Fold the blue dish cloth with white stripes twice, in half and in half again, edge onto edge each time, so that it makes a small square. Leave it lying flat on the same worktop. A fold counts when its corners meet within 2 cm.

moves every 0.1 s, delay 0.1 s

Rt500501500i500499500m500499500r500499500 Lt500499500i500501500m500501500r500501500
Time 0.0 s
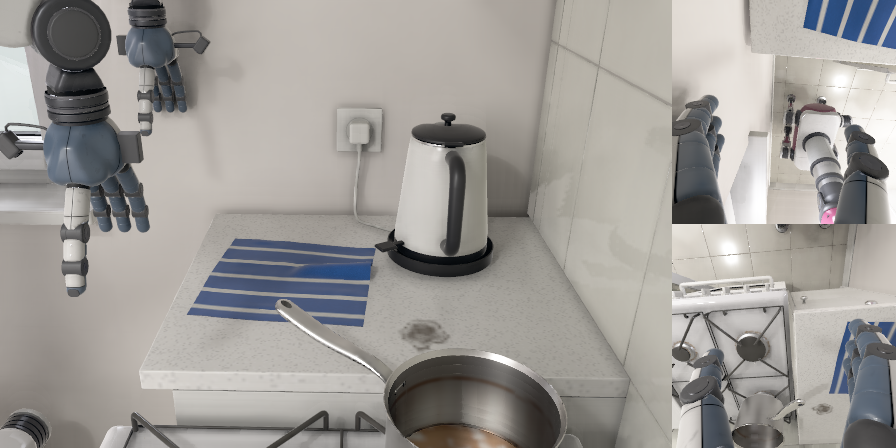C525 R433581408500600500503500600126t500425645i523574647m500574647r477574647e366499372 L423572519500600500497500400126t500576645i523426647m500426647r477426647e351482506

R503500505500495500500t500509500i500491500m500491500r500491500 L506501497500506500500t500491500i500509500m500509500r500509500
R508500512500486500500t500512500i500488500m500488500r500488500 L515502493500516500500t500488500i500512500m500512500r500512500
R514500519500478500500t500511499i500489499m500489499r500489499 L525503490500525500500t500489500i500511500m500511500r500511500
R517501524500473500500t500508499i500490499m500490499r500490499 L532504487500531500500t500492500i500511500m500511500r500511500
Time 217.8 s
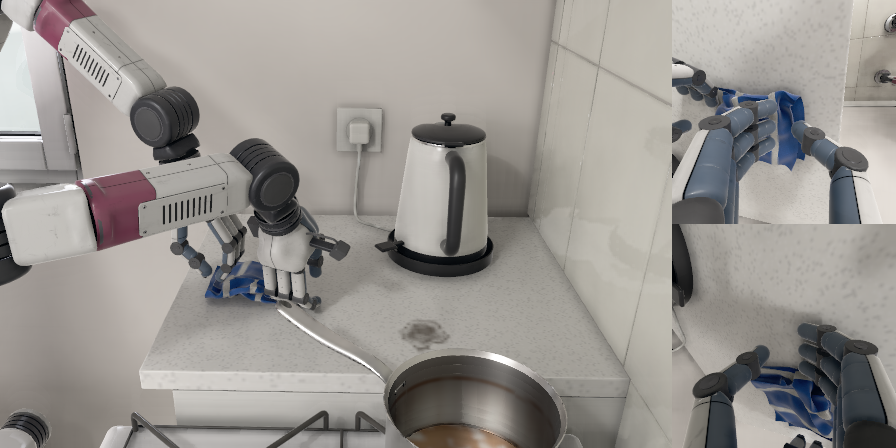C525 R488620458521588542459547422030t500475645i523523646m500523646r477523647e407570392 L453616463523597495405523520016t500517645i523484646m500484646r477484646e378516492

hold
hold
L497500499500499503500t500496500i500504500m500504500r500504500
L495502499501498506500e506504503
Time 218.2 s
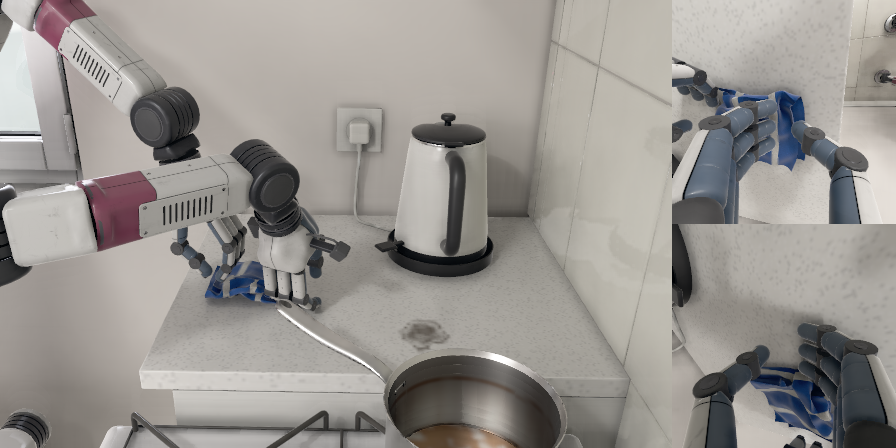C525 R488620458521588542459547422030t500475645i523523646m500523646r477523647e407570392 L453616463522597495405523520015t500517645i523484646m500484646r477484646e378516492

L495504499502497508500t500496500i500504500m500505500r500504500e511507506
L496505499502497509500i500501500m500501500r500501500e513509507
L499504499502499508500t500490496i500505498m500505498r500505498e515511508
L501505499501500508500t500498500i500501500m500501500r500501500e516513507
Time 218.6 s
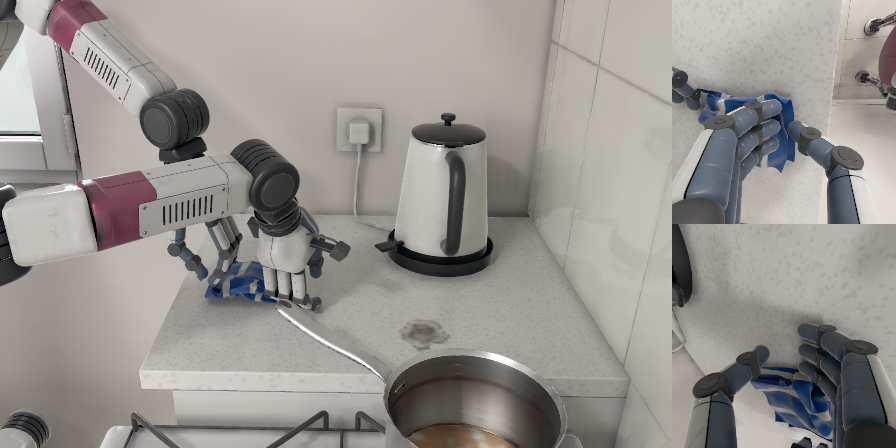C525 R488621458521588542459547422030t500475645i523523646m500523646r477523647e407570392 L451617462513599498402513517007t500513645i523488646m500488646r477488646e382519494

L504506500501500507500t500492496i500505498m500505498r500505498e514513504
L506506500501500505500t500501501i500499501m500499501r500499501
L506505500t500495498i500502499m500503499r500502499
L506503500t500503502i500498501m500499501r500498501
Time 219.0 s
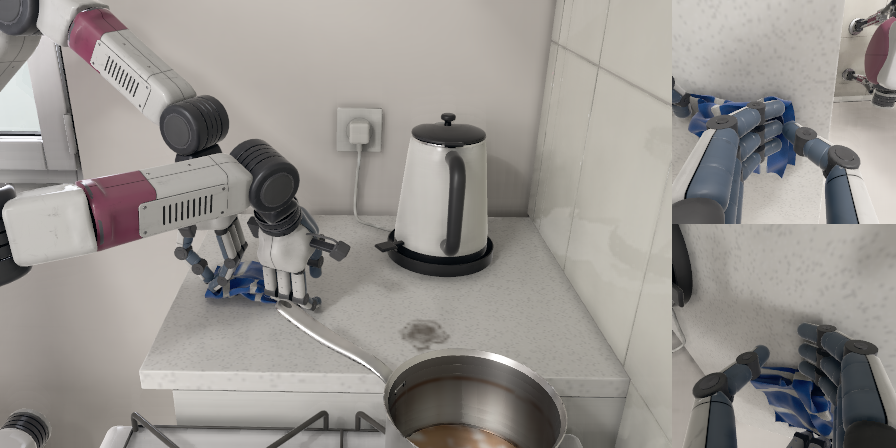C525 R488620458522588542459547422030t500475645i523523646m500523646r477523647e407570392 L452620462502600500402502517000t500508643i523491645m500491646r477491645e388524496

L507501500t500497499i500502499m500502499r500502499
L507501499t500503502i500498501m500499501r500498501
L507501499500500499500t500499500i500500501m500501500r500500501
L507502500500500498500t500497499i500501500m500502499r500501500
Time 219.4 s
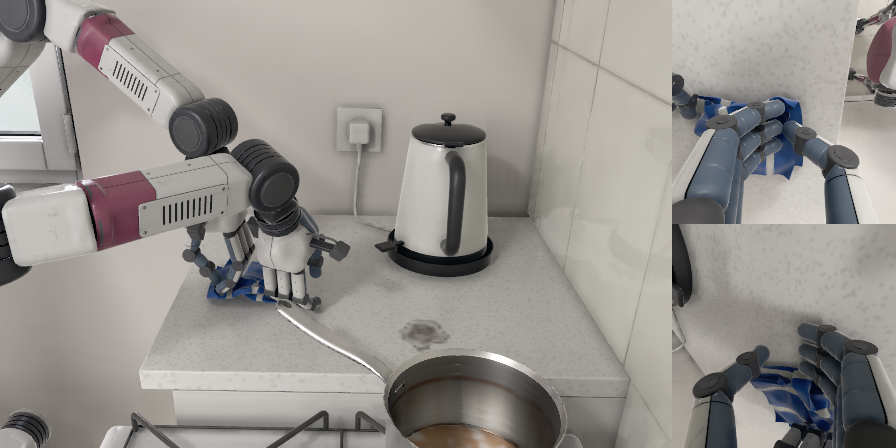C525 R488620458521588542459547422030t500475645i523523646m500523646r477523647e407570392 L455620462503600500402503517000t500508643i523491646m500491646r477491646e390527495

L506502501499500495500t500497499m500502499
L505502500498500492500t500499500i500501500m500501500r500501500
L504501500498500490500t500501500
L503501500498500488500t500502501i500499501r500499501
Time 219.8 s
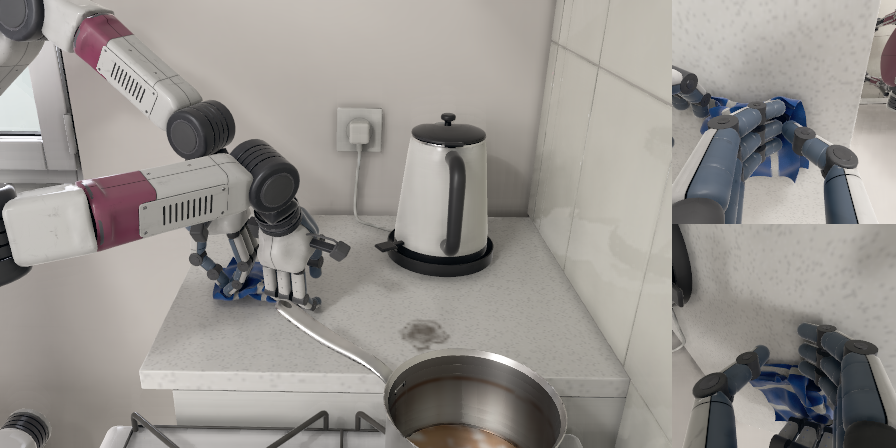C525 R488621458521588542459547422030t500475645i523523646m500523646r477523647e407570392 L457621462509600498402509517000t500507643i523492646m500491646r477492646e389526495

L502502501499500490500
L502501501499500493500m500500501
L501501500499500496500
hold
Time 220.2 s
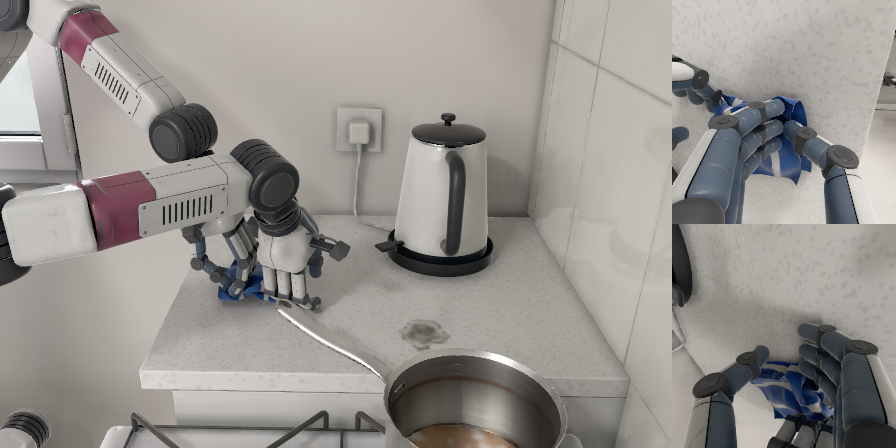C525 R488621458521588542459547422030t500475645i523523646m500523646r477523647e407570392 L459622462523597496404524517000t500508644i523491646m500491647r477491646e385522494

hold
hold
L501502500t500501501
L501503500
L501504500
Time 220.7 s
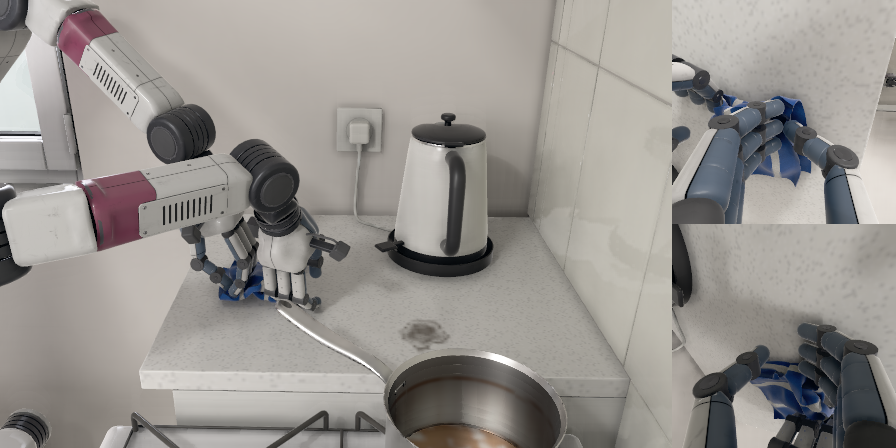C525 R488620458521588542459547422030t500475645i523523646m500523646r477523647e407570392 L459622462524597496404524517000t500508644i523491646m500491647r477491646e385522494

L501503500
L500503500
hold
hold
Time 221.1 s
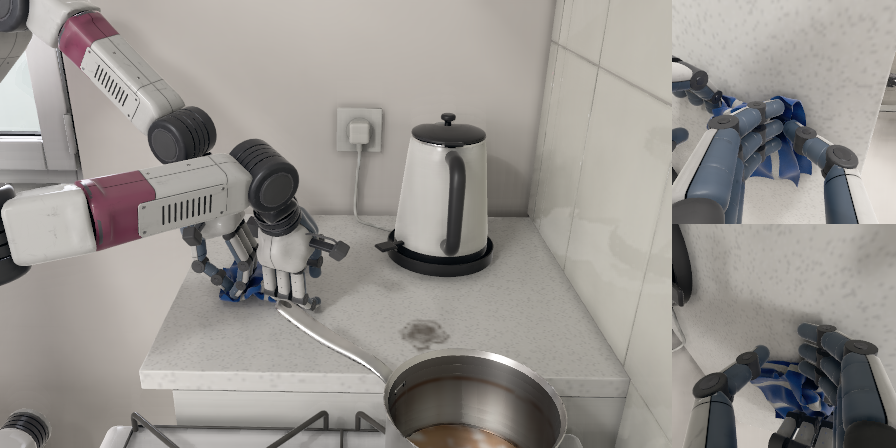C525 R488620458521588542459547422030t500475645i523523646m500523646r477523647e407570392 L459623462524597495405525517000t500508644i523491646m500491647r477491646e385522494

hold
R501499500500499500500 L502503499501500503500
R502498499 L502503499502500507500
R503497499 L502502499502500508500
R503495499 L501502500501500507500
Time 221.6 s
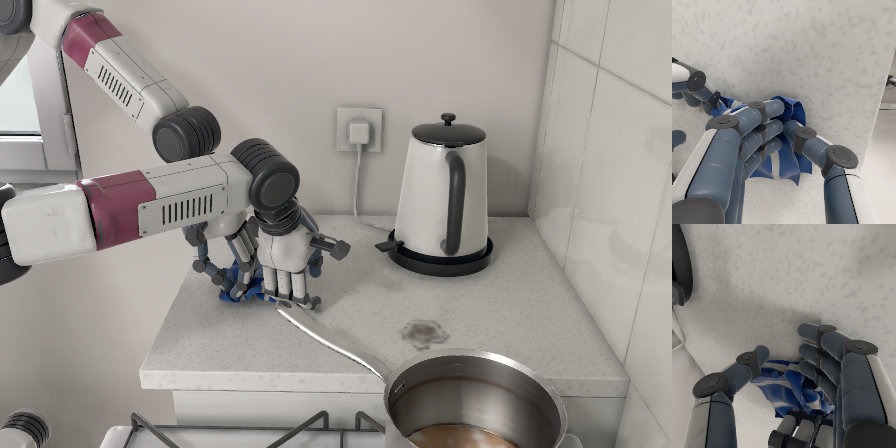C525 R488620457521588542460547421030t500475645i523523646m500523646r477523647e407570393 L459623462520598497404520517000t500508644i523491646m500491647r477491646e387524494

R501492501 L499503500
R500490502 L497503500
R499487502 L494503500
R499486503 L493503501
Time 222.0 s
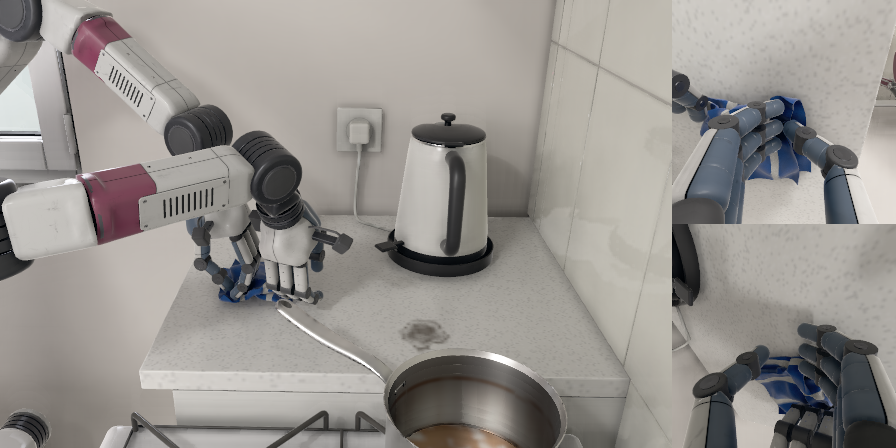C525 R489617458521588542460547421030t500476645i523523646m500523646r477523647e407569394 L459623462514599498403514517000t500508644i523491646m500491647r477491646e389526494

R499488504 L493503501
R498492505 L493503501
R496494506 L493503501
R493495508501500499500 L493503501
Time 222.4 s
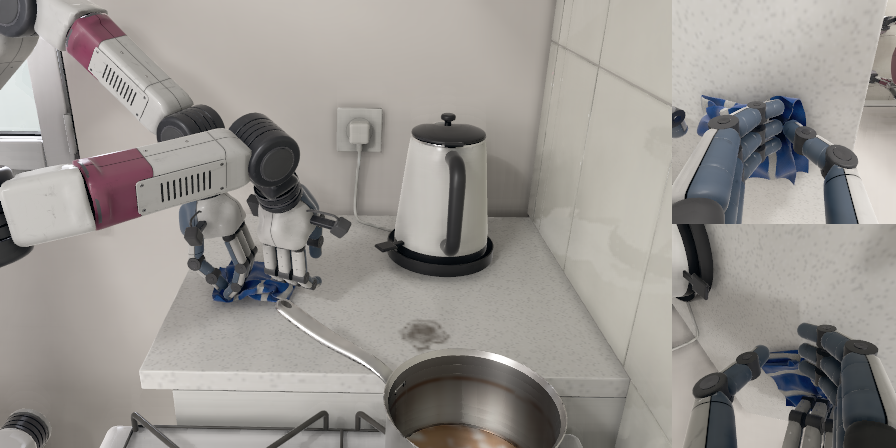C525 R488612459521588542460547421030t500476645i523523646m500523646r477523647e407566395 L457623462514599498403515517000t500508644i523491646m500491647r477491646e387524494

R492496509 L493503501
R492497509 L493503501
R493497508501499500500 L494503501
R495498505
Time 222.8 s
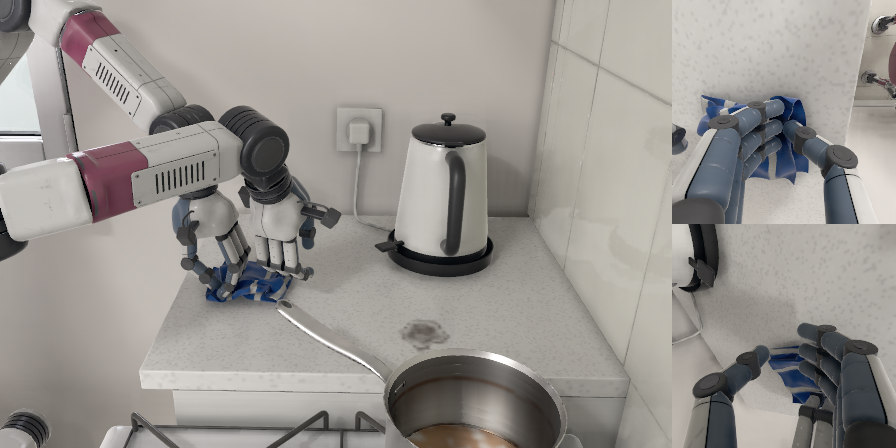C525 R485611463522588543460548422030t500476645i523523646m500523646r477523647e407565393 L454623463515599498403515517000t500508644i523491646m500491647r477491646e386522495

R498499502 L498503500
hold
hold
R496501501500494500500
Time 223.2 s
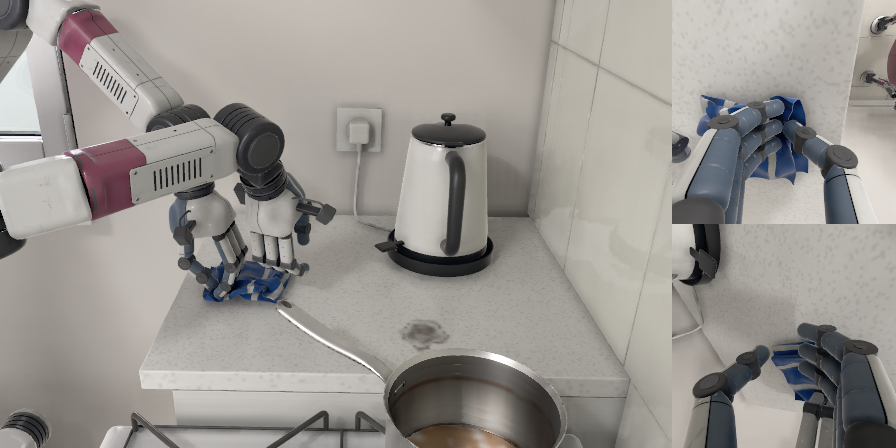C525 R483610464522587543461549422030t500476645i523523646m500523646r477523647e407564392 L453623463514599498403515517000t500508644i523491646m500491647r477491646e385522495

R492502503500488500500
R490503503501484500500
R490504503501483500500
R492505502501485500500
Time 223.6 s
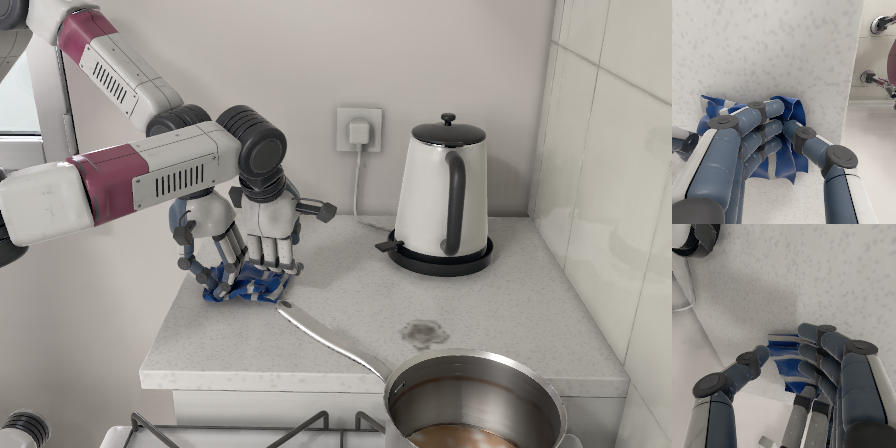C525 R480611465514587547476549416030t500476645i523523646m500523646r477523647e407566392 L453623463514599498403515517000t500508644i523491646m500491647r477491646e385522495

R494506503501489500500
R497507502501494500500
R500508500
R504509499500502500500
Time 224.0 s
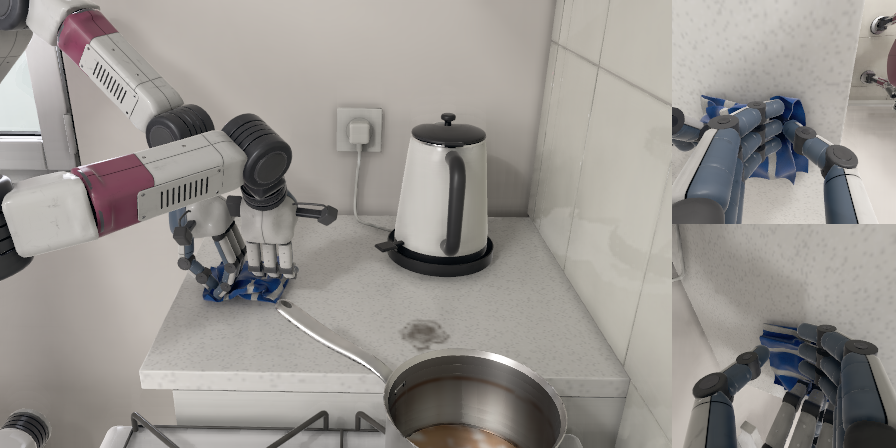C525 R477613466507586550487550415030t500476645i523523646m500523646r477523647e407569393 L453623463514599498403515517000t500508644i523491646m500491647r477491646e385522495

R506511499500504500500
R507510499500505500500
R507508499500505500500
R507506499499506500500
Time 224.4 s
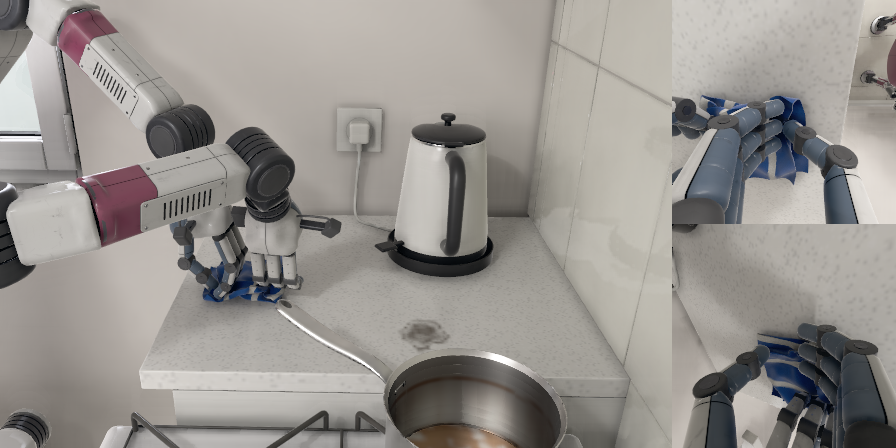C525 R480617466510586549483550415030t500476645i523523646m500523646r477523647e408571394 L453623463514599498403515517000t500508644i523491646m500491647r477491646e385522495

R508505498499507500500
R508503498499508500500
R508502498499509501500
R509501498499509500500
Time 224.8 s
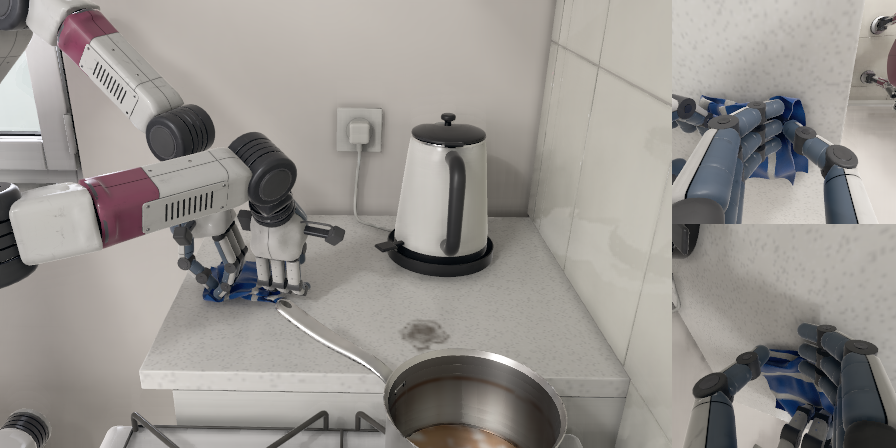C525 R483619465515587547473549417030t500476645i523523646m500523646r477523647e408571395 L453623463514599498403515517000t500508644i523491646m500491647r477491646e385522495

R509501498500508500500
R507501499500507500500
R506501499500505500500
R504501499500503500500
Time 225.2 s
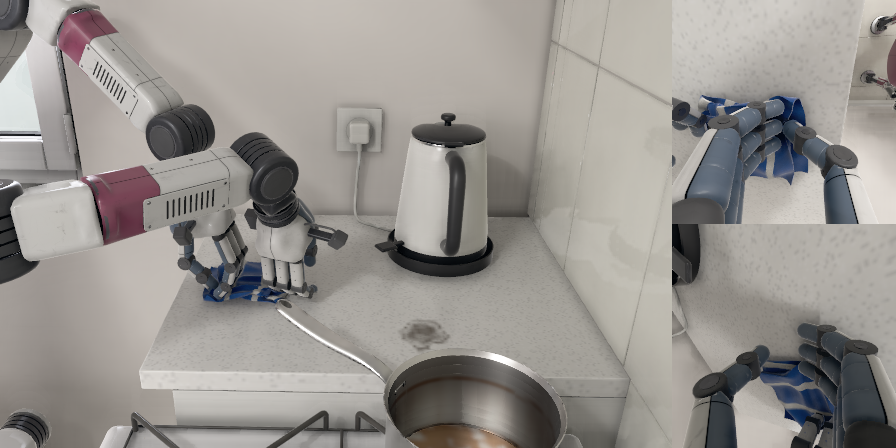C525 R486619464519587545465549420030t500476645i523523646m500523646r477523646e408571396 L453623463514599498403515517000t500508644i523491646m500491647r477491647e385522495

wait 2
R500500500
hold
Rr500501500
R500502500
R500503500500500499500
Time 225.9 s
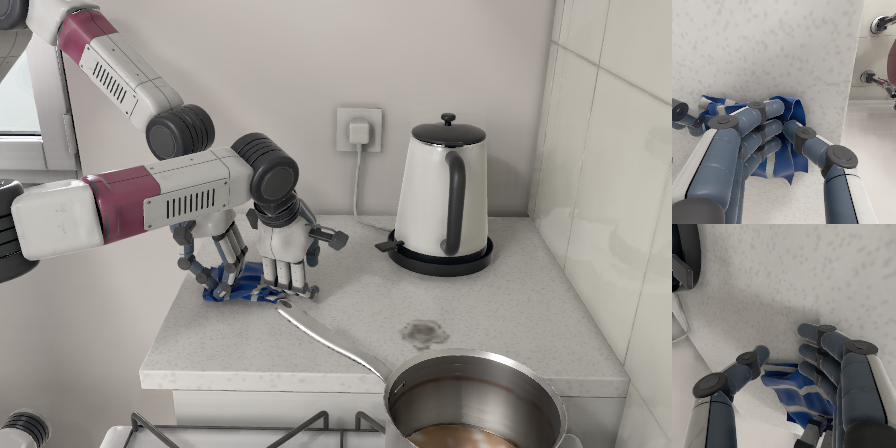C525 R487619464520587544463549421030t500476645i523523646m500523646r477523646e408571396 L453623463514599498403515517000t500508644i523491646m500491647r477491647e385522495

R500503499
R500502499
R500501499499500500500
R499500500499499500500
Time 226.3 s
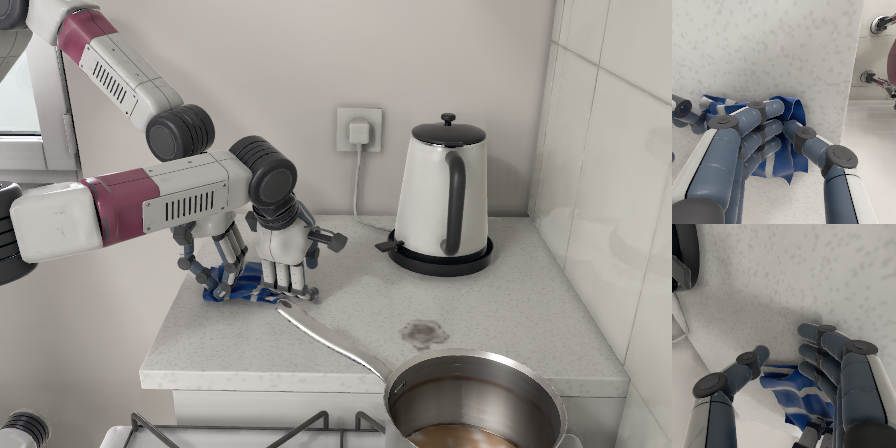C525 R487620464521587544463549421030t500476645i523523646m500523646r477523646e408571395 L453623463514599498403515517000t500508644i523491646m500491647r477491647e385522495

R498495500500497500500
R497489500500495500500
R496485500500493500500
R494486502500490500500
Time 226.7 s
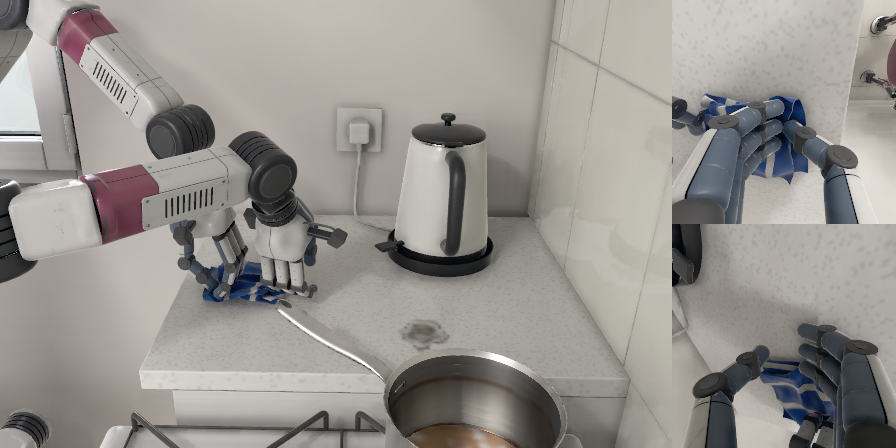C525 R486619464520587544465549420030t500476645i523523646m500523646r477523646e408570395 L453623463514599498403515517000t500508644i523491646m500491647r477491647e385522495

R491491502501490500500
R489495501501490500500
R488497500501490500500
R487499501501491500500
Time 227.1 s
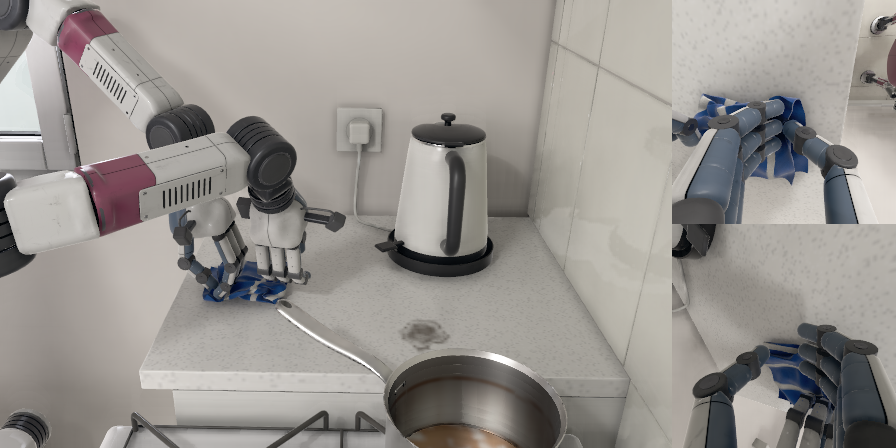C525 R482614464513587547478549416030t500476645i523523646m500523646r477523646e407569394 L453623463514599498403515517000t500508644i523491646m500491647r477491647e385522495

R488500500501493500500
R492500500500495500500
R497504500500498501500
R501508501
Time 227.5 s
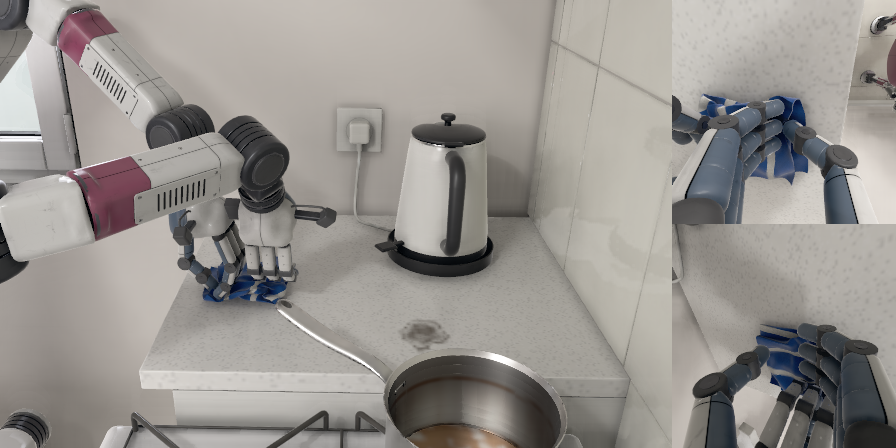C525 R477613464509587549487550414030t500476645i523523646m500523646r477523646e407569391 L453623463514599498403515517000t500508644i523491646m500491647r477491647e385522495

R504511499500502500500
R506511499500503500500
R507509499500504500500
R507506499500504500500
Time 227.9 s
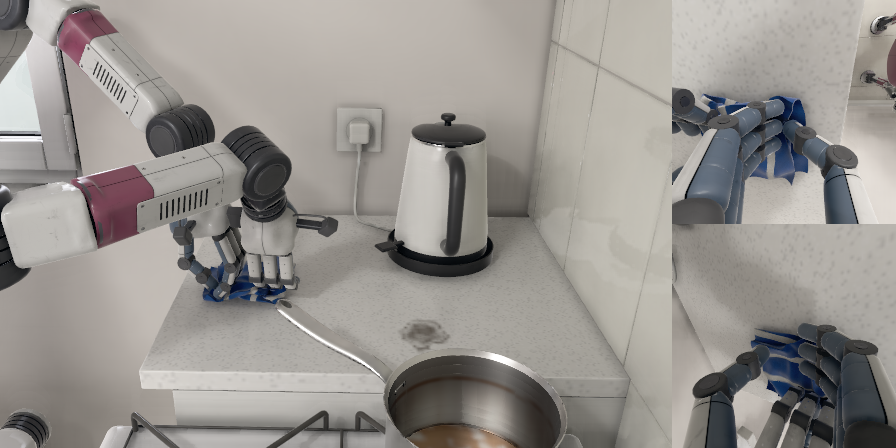C525 R478617464509587549486550415030t500476645i523523646m500523646r477523646e407571391 L453623463514599498403515517000t500508644i523491646m500491647r477491647e385522495

R506504498500505500500
R506504499500505500500
R505504499500504500500
R504504500499503500500
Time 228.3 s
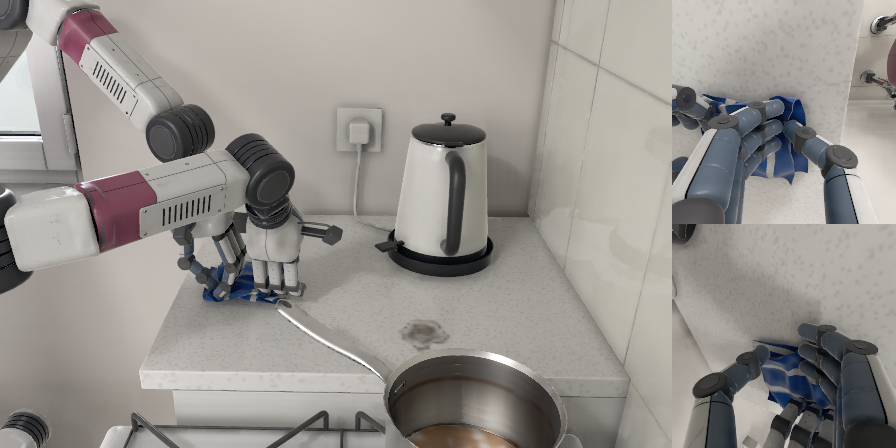C525 R481619464512587549481550416030t500476645i523523646m500523646r477523646e408572392 L453623463514599498403515517000t500508644i523491646m500491647r477491647e385522495

R503503500499503500500
R503503500499502500500
R502502500499501500500
hold
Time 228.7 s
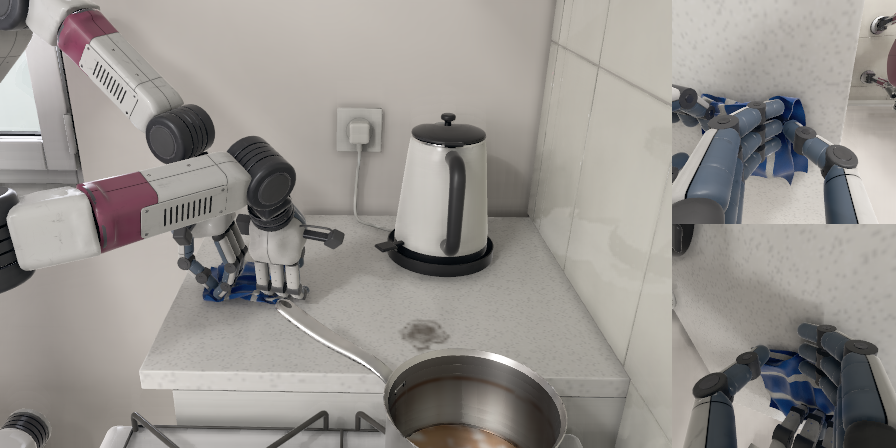C525 R482620464514587547476549416030t500476645i523523646m500523646r477523646e408572393 L453623463514599498403515517000t500508644i523491646m500491647r477491647e385522495

Rr500500501
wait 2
R500502500r500501500
L500502500
R501502500r500502500 L499501501
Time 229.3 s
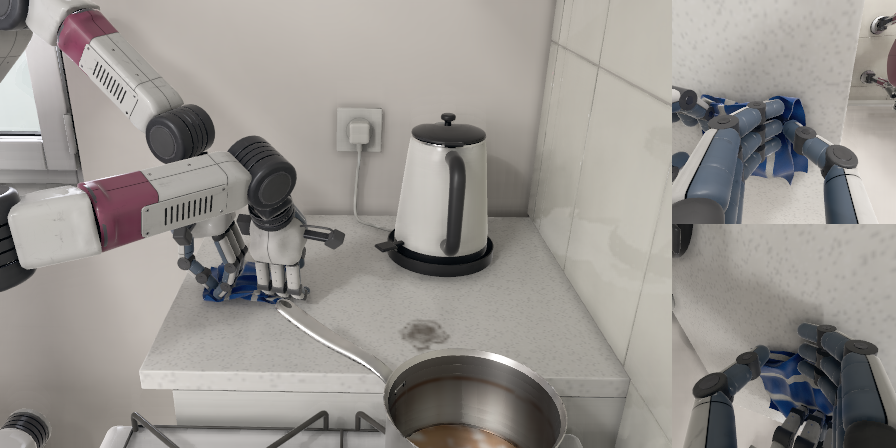C525 R482620464514587546476548416030t500476645i523523646m500523646r477522647e408572393 L453623463514599498403515517000t500508644i523491646m500491647r477491647e385522495

R501502500r500503501 L499499501
L499493502
L499488502
Rr500504501 L500487502
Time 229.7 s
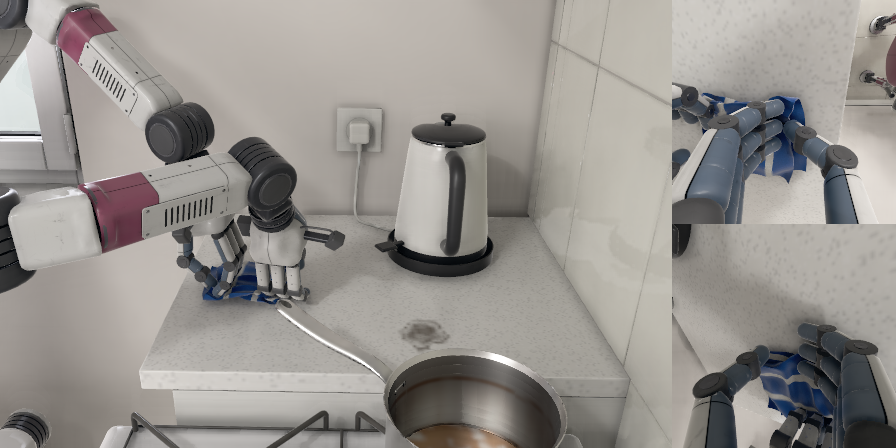C525 R482621464514588546476548416030t500476645i523523646m500523646r477521646e408572393 L453621463514599498402514517000t500509645i523491646m500491647r477491647e385521495

L500489502
Rr500504501 L500494501t500503500i500499500m500499499r500499500
R500500500 L500501500
Rr500504501 Lm500499500
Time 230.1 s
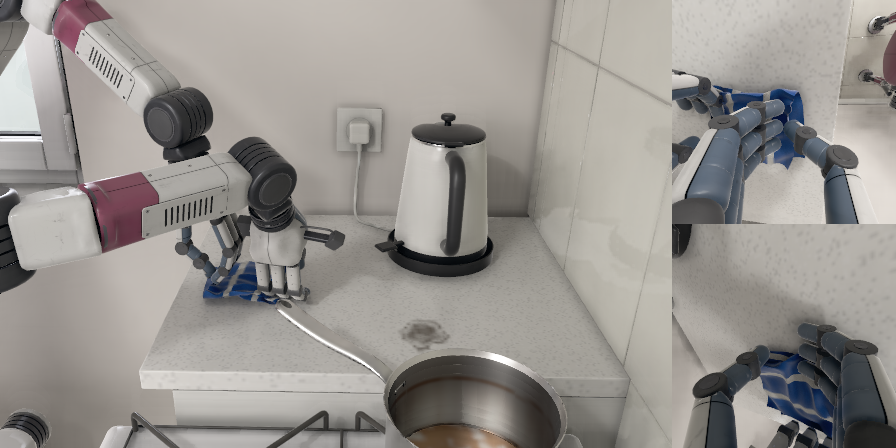C525 R482620464514588546476548416030t500476645i523523646m500523646r477522646e408572393 L452617464514599498402514517001t500510645i523491647m500491647r477491647e383519496

Rr500504501
Rr500504501
hold
Rr500504501
hold
Lt500502500i500498500m500498500r500498500
L501498504499502498500t500510500i500490500m500490500r500490500
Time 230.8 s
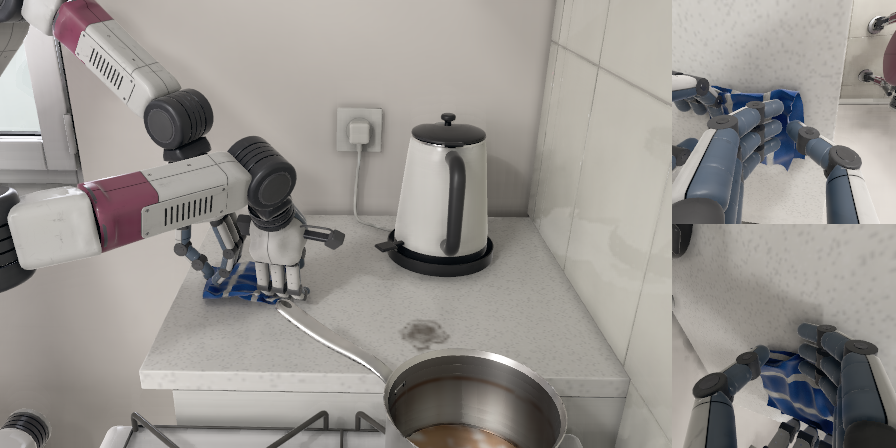C525 R482620464514587546476548416030t500476645i523523646m500523646r477523647e408572393 L452617464514599498402514517004t500512645i523490647m500490647r477490647e383519496

L501495509499505496500t500513500i500487500m500487500r500487500
L500494514499508494500r500490500
L500494516498510493500t500506500
L501496517498509494500i500498500
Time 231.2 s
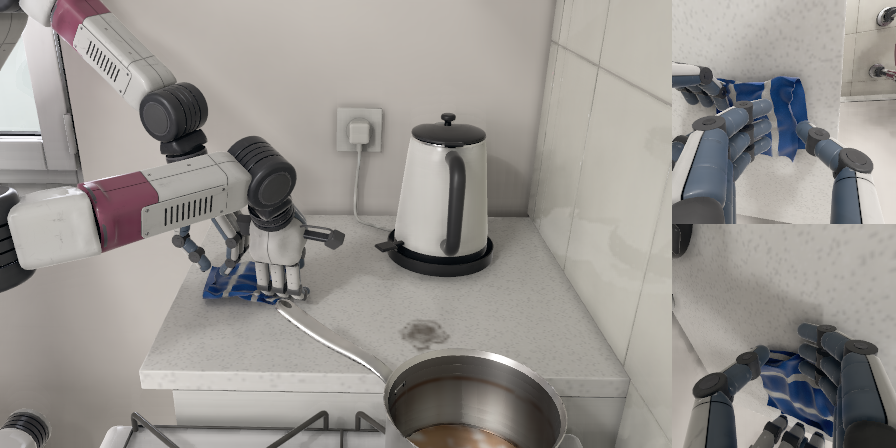C525 R482620464514587546476548416030t500476645i523523646m500523646r477523647e408572393 L453616468520598495405521525027t500523645i523478647m500478647r477478647e381517500

L501498516499508495500
L500503515499507497500
L500506515499506498500
L500508513500505498500
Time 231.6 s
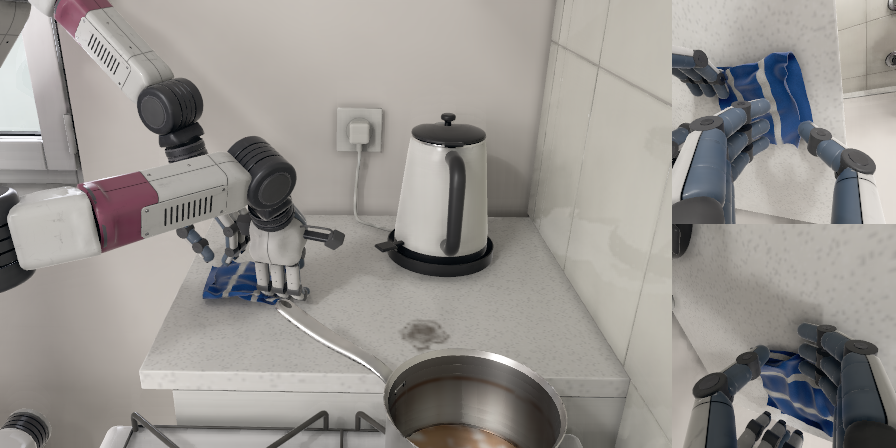C525 R482620464514587546476548416030t500476645i523523646m500523646r477523647e408572393 L453615474525596490411528535030t500524645i523477647m500477647r477477647e380514508

L500507509500503498500
L499504505500502499500
hold
hold
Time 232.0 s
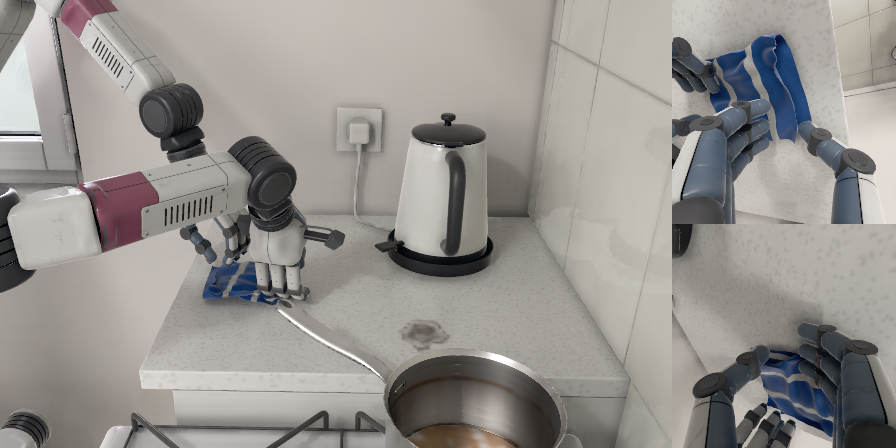C525 R482620464514587546476548416030t500476645i523523646m500523646r477523647e408572393 L453618478527596488413530539030t500524645i523477647m500477647r477477647e380514513

hold
L502504500499499500500
L503507501
L503508501
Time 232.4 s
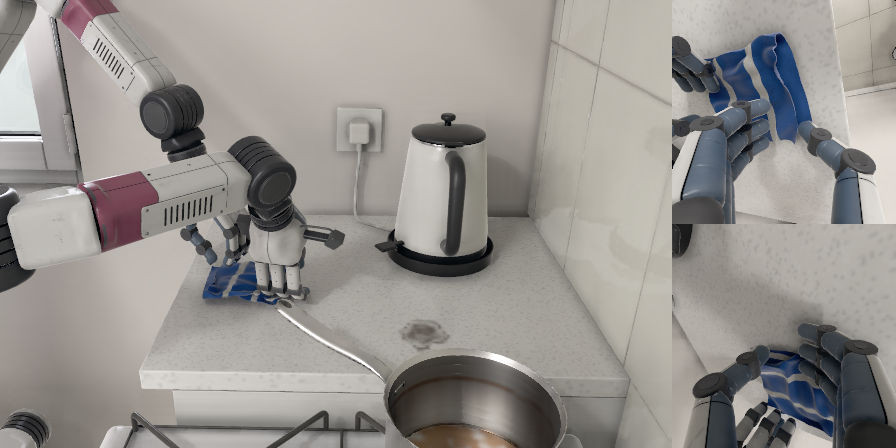C525 R482620464514587546476548416030t500476645i523523646m500523646r477523647e408572393 L453618478527595488413530539030t500524645i523477647m500477647r477477647e381514513

L502507500500500499500
L501506500
L501505500
hold
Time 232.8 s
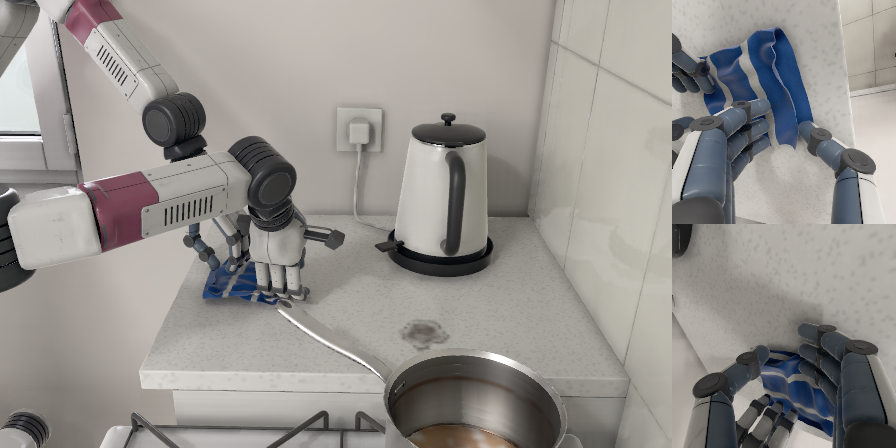C525 R482620464514588546476548416030t500476645i523523646m500523646r477523647e408572393 L454621478528595488413531538030t500524645i523477647m500477647r477477647e382515512

L501502500
L502502501
L503502501
L504502501t500502501
L504502501
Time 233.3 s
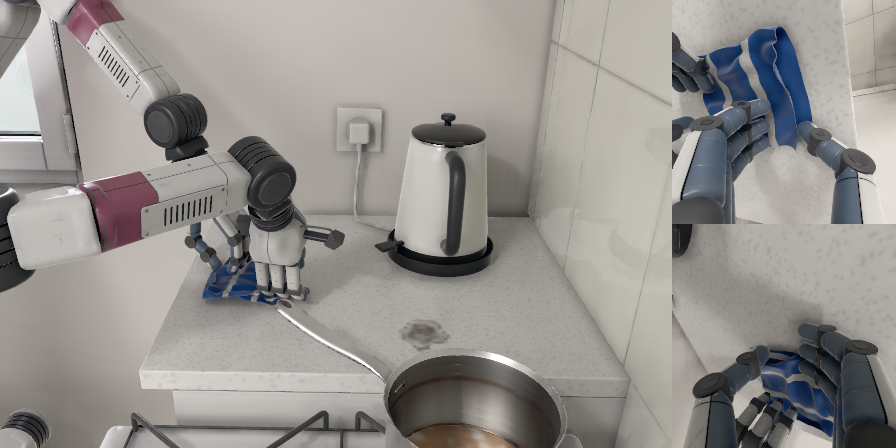C525 R482620464514587546476548416030t500476645i523523646m500523646r477523647e408572393 L455621478528595488413531538029t500524644i523477647m500477647r477477647e383516512

L505502502
L506502502
L506502502
L506502502t500503501
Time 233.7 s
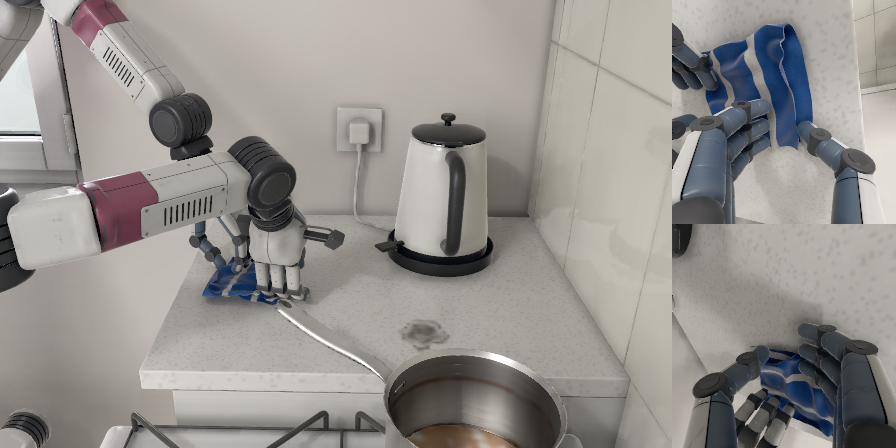C525 R482620464514587546476548416030t500476645i523523646m500523646r477523647e408572393 L457621479528595488413530538029t500524645i523477647m500477647r477477647e384517513

L506502502
L505502502
L504502501t500503501
Rr500503501 L503502501
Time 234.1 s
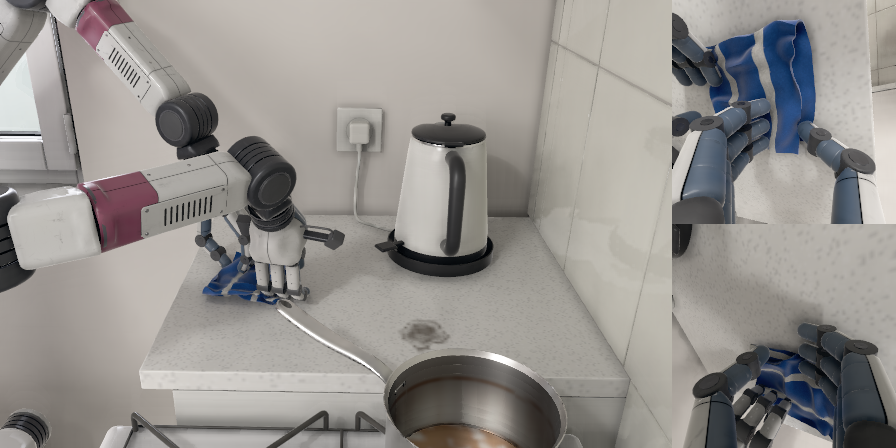C525 R482620464514588546476548416030t500476645i523523646m500523646r477523647e408572393 L459621479528595488413530538029t500524645i523477647m500477647r477477647e385518513

Lt500503501
hold
Lt500503501
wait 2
L501502500501503502500
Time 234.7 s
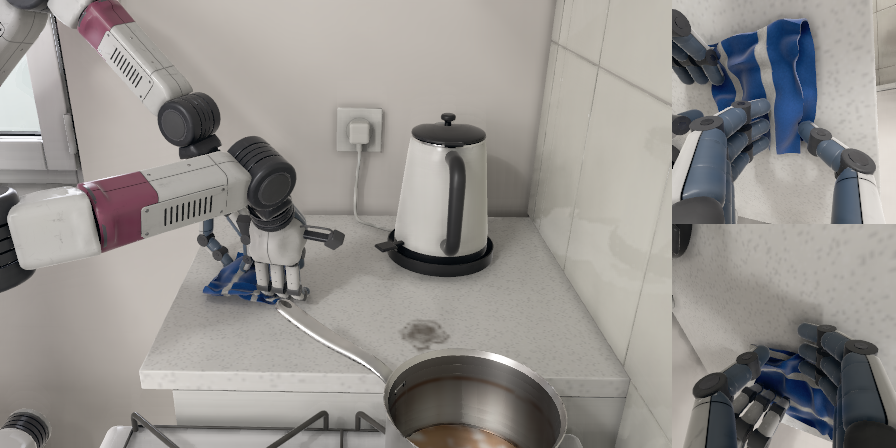C525 R482620464514588546476548416030t500476645i523523646m500523646r477523647e408572393 L459621479528595488413531538030t500524645i523477647m500477647r477477647e386518513

L501503499502506503500
L501503498502508505500
L501503498503509506500
L502504498503509506500
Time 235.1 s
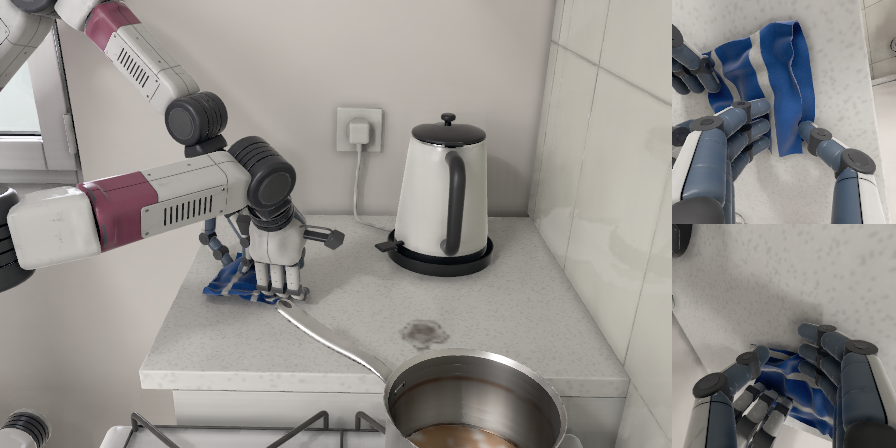C525 R482620464514588546476548416030t500476645i523523646m500523646r477523647e408572393 L459621479523597488415526545030t500525645i523477647m500477647r477477647e387520515

Rr500504501 L501504498504508506500
L501504498504507507500
L501505498505505508500
L501505499505503508500
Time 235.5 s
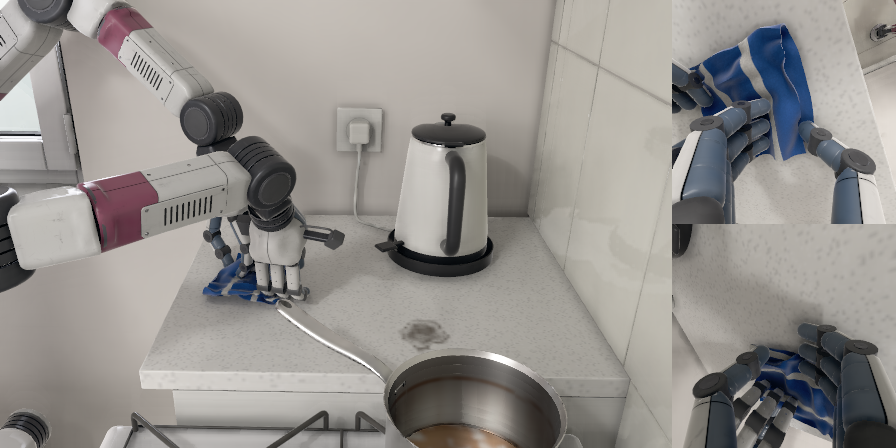C525 R482620464514588546476548416030t500476645i523523646m500523646r477523647e408572393 L460622478511599492419514557030t500525645i523477647m500477647r477477647e391524514

L501505499505501507500
L501505499504500506500
L501505499504500505500t500503500
hold
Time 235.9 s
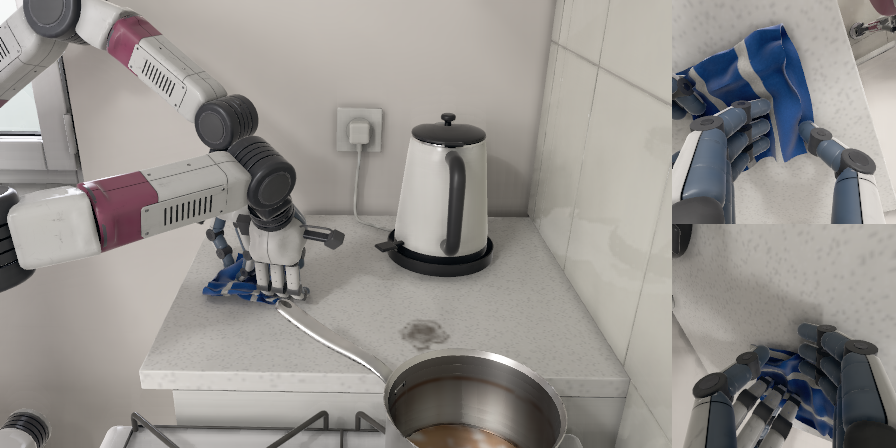C525 R482620464514588546476548416030t500476645i523523646m500523646r477523647e408572393 L460623478502600499419502559030t500525645i523477646m500477647r477478646e395529510

L499505500501500502500r500499501
Lt500499500r500498501
hold
L499505501500500501500t500495499i500501500m500502500r500501500
L499504501498499499500t500492498i500503500m500504500r500503500
L498504502497499497500
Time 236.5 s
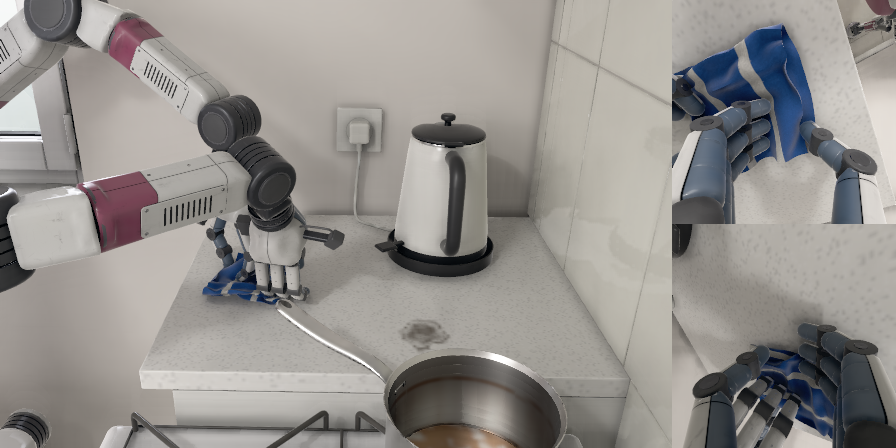C525 R482620464514587546476548416030t500476645i523523646m500523646r477523647e408572393 L460623478501600500419500559031t500526645i523478646m500478646r477478646e396530509

L496503503496498495500t500496499
L496502503495497493500i500502500
L496501502494496492500t500501501
L495500501495495492500i500501500
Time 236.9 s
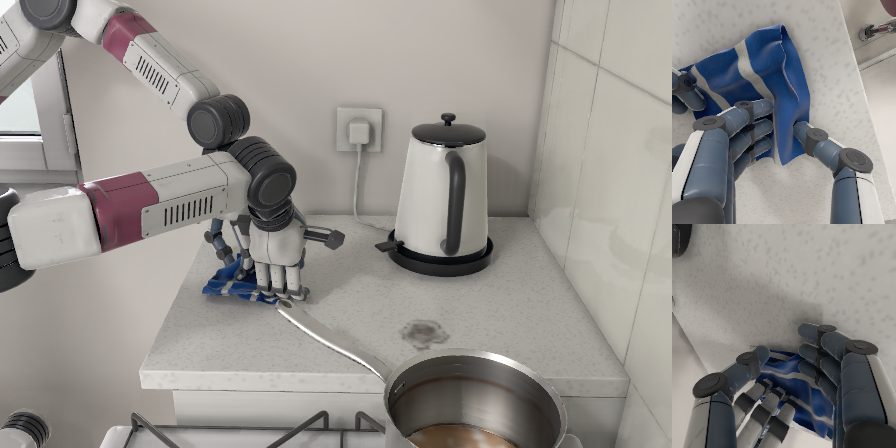C525 R482620464514587546476548416030t500476645i523523646m500523646r477523647e408572393 L459623478507600495418509557021t500519643i523480646m500480646r477480646e393526513

L495500501495495493500
L495500501495494493500
L495500501496494494500
L495500501497495495500t500503501
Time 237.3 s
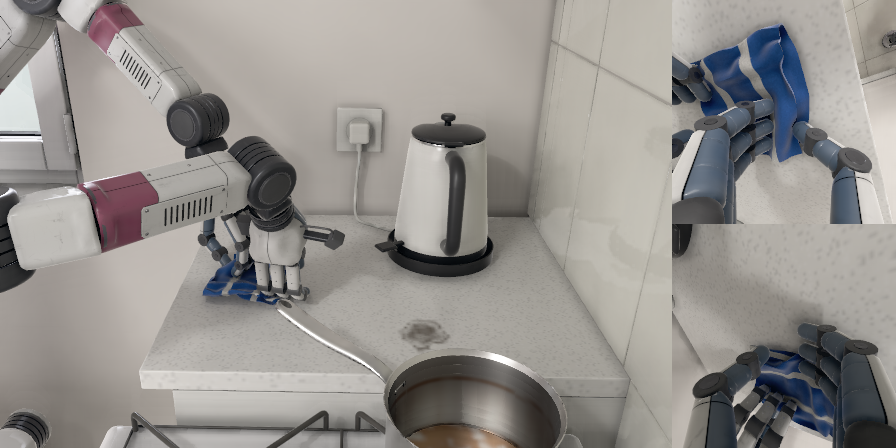C525 R482620464514587546476548416030t500476645i523523646m500523646r477523647e408572393 L458622479520597488416524549019t500518643i523481646m500481646r477481646e388520515

L496501501498496495500
L496501501498496496500
L496501500499496497500
hold
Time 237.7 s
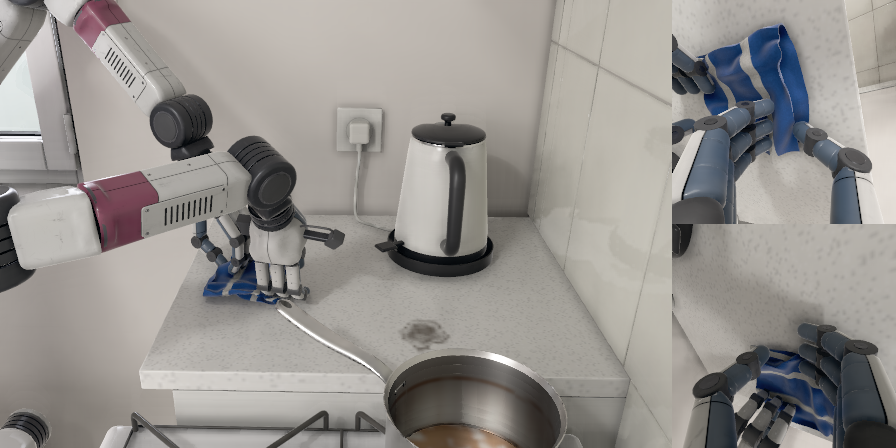C525 R482620464514587546476548416030t500476645i523523646m500523646r477523647e408572393 L456622479528595486415531543020t500519643i523481646m500481646r477481646e384517514

Rr500503501 L499501500499499500500
L500501500t500503501
hold
hold
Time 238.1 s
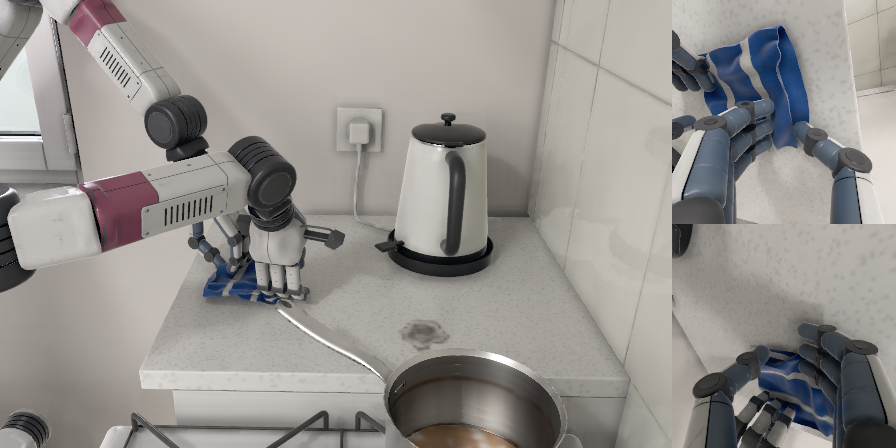C525 R482620464514588546476548416030t500476645i523523646m500523646r477523647e408572393 L455622479530594486414533540020t500519644i523481646m500481646r477481646e383516514

R501502499 L500502499
R501502498 L500502498
R500502496 L500502496
R500502494 L501502493
